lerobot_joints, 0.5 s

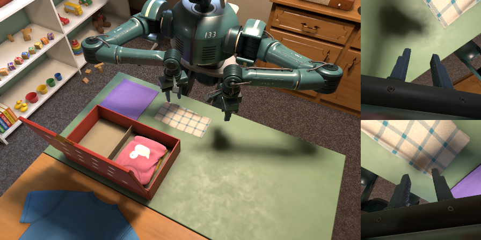R joints 95 21 -90 129 -85 89 63, 275 -33 68, -1 -1 -100, 70 -72 0, 38. L joints 109 60 -98 134 105 -90 13, 309 205 107, -5 0 -100, -86 -50 4, 36. Torso joints 284. Base. Camera 996 314 946, -56 -25 -79, -39 92 -1
{"right_j1.pos": 94.7, "right_j2.pos": 21.4, "right_j3.pos": -90.3, "right_j4.pos": 128.6, "right_j5.pos": -85.1, "right_j6.pos": 88.9, "right_j7.pos": 62.9, "right_grip.pos": 34, "left_j1.pos": 109.3, "left_j2.pos": 60.0, "left_j3.pos": -98.3, "left_j4.pos": 133.9, "left_j5.pos": 105.4, "left_j6.pos": -90.1, "left_j7.pos": 13.4, "left_grip.pos": 32, "t1.pos": 284.0, "forward.pos": 0.0, "left.pos": 0.0, "turn_left.pos": 0.0}

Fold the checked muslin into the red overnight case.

{"right_j1.pos": 94.1, "right_j2.pos": 15.9, "right_j3.pos": -91.7, "right_j4.pos": 120.1, "right_j5.pos": -86.7, "right_j6.pos": 88.0, "right_j7.pos": 80.8, "right_grip.pos": 36, "left_j1.pos": 111.2, "left_j2.pos": 64.2, "left_j3.pos": -97.8, "left_j4.pos": 132.3, "left_j5.pos": 106.0, "left_j6.pos": -92.5, "left_j7.pos": 25.8, "left_grip.pos": 35, "t1.pos": 284.0, "forward.pos": 0.0, "left.pos": 0.0, "turn_left.pos": 0.0}
